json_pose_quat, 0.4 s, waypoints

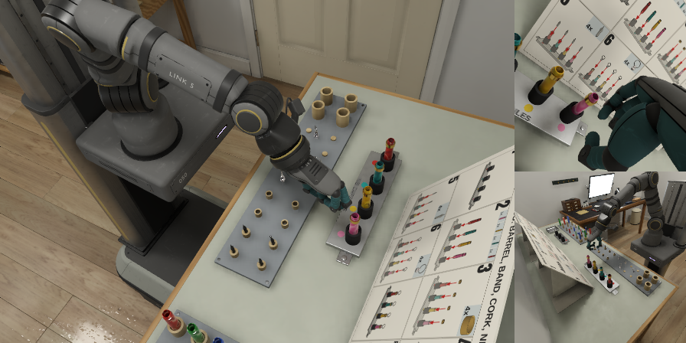R 539 -40 959, 0 4 -100, 99 -12 0, 10, tips 15 23 91, 15 55 92, 5 37 62. Base. Camera 731 -416 1636, -39 45 -80, 84 53 -12
{"arm": {"position": [0.539, -0.040, 0.959], "rotation": [0.013, -0.747, -0.665, -0.013], "gripper": 0.010, "thumb": [0.015, 0.023, 0.091], "index": [0.015, 0.055, 0.092], "middle": [0.005, 0.037, 0.062]}, "base": [0.000, 0.000, 0.000]}

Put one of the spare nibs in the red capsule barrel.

{"arm": {"position": [0.473, -0.117, 0.910], "rotation": [0.001, -0.687, -0.727, 0.000], "gripper": 0.011, "thumb": [0.015, 0.022, 0.091], "index": [0.015, 0.056, 0.092]}}
